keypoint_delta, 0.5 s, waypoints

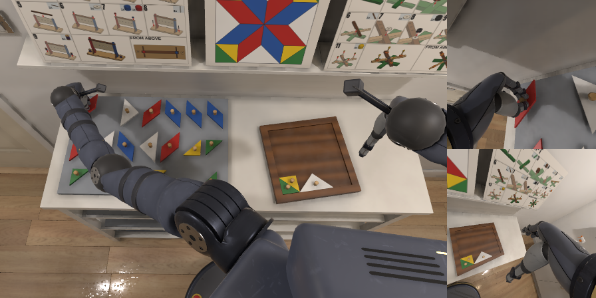R 338 592 312, 0 100 0, 65 0 76, 96, tips 15 -12 123, 21 106 124, 4 106 125, -13 107 122, -28 104 102. L -457 989 615, 0 100 0, 39 0 -92, 5, tips 16 -37 124, 24 -54 125, 7 -60 125, -10 -40 63, -22 -39 57. Base. Camera 1057, 2 91 41, 100 -3 0

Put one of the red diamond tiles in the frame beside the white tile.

R500500500 L573491478493500503508500497t500497499m500503499r500500500l501499499
